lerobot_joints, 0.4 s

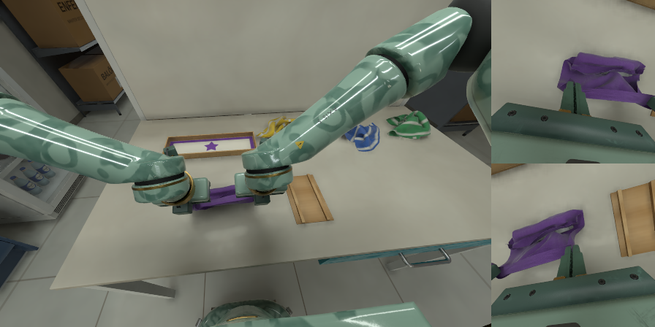R joints 126 13 -126 127 -125 69 -82, 409 -61 906, 33 0 -94, 0 -100 0, 2. L joints 118 28 -120 134 -137 82 -93, 404 109 905, 33 0 -94, 1 -100 0, 2. Torso joints 278. Base. Head -6 49. Camera 169 -8 1310, 66 -6 -75, -10 -100 0
{"right_j1.pos": 126.3, "right_j2.pos": 13.0, "right_j3.pos": -126.0, "right_j4.pos": 127.1, "right_j5.pos": -125.4, "right_j6.pos": 69.1, "right_j7.pos": -82.5, "right_grip.pos": 2, "left_j1.pos": 117.6, "left_j2.pos": 28.4, "left_j3.pos": -119.8, "left_j4.pos": 133.6, "left_j5.pos": -136.7, "left_j6.pos": 82.1, "left_j7.pos": -93.3, "left_grip.pos": 2, "t1.pos": 277.5, "forward.pos": 0.0, "left.pos": 0.0, "turn_left.pos": 0.0, "pan.pos": -5.6, "tilt.pos": 48.7}

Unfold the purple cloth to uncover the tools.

{"right_j1.pos": 123.9, "right_j2.pos": 9.0, "right_j3.pos": -128.4, "right_j4.pos": 132.7, "right_j5.pos": -138.0, "right_j6.pos": 73.3, "right_j7.pos": -69.9, "right_grip.pos": 1, "left_j1.pos": 115.1, "left_j2.pos": 24.7, "left_j3.pos": -123.8, "left_j4.pos": 139.1, "left_j5.pos": -149.1, "left_j6.pos": 86.6, "left_j7.pos": -83.0, "left_grip.pos": 1, "t1.pos": 277.5, "forward.pos": -0.1, "left.pos": 0.1, "turn_left.pos": 0.0, "pan.pos": -5.5, "tilt.pos": 48.7}
